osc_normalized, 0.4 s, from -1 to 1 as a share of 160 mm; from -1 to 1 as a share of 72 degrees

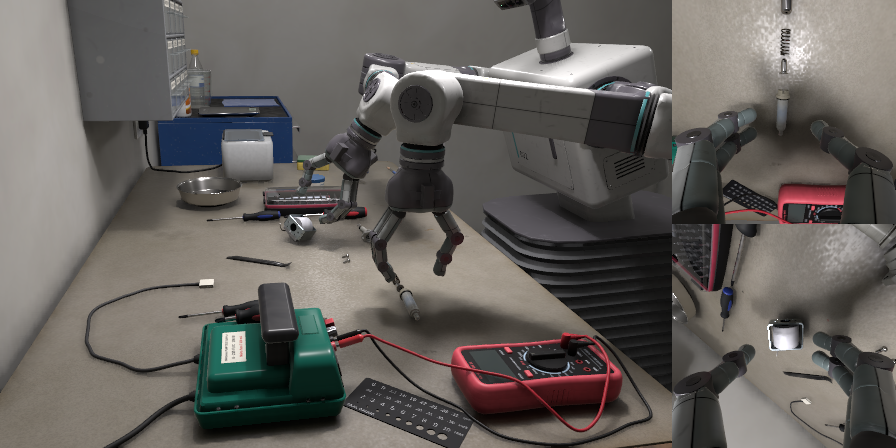R 677 120 77, 51 -20 -84, -52 70 -48, 62, tips 0 -40 146, 12 39 146, -12 39 146. L 575 409 66, 0 0 -100, -100 4 0, 59, tips 0 38 145, 12 -37 147, -12 -38 147. Camera 816 1089 381, -17 -93 -33, -98 17 2

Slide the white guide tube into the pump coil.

[0.139, -0.039, -0.192, 0.003, -0.001, -0.004, 0.01, 0.000, 0.000, 0.000, 0.000, 0.000, 0.000, 0.000, 0.000, 0.000, 0.005, 0.001, -0.246, -0.001, 0.001, -0.008, 0.45, 0.000, -0.073, -0.007, 0.000, 0.060, -0.005, 0.000, 0.060, -0.005]
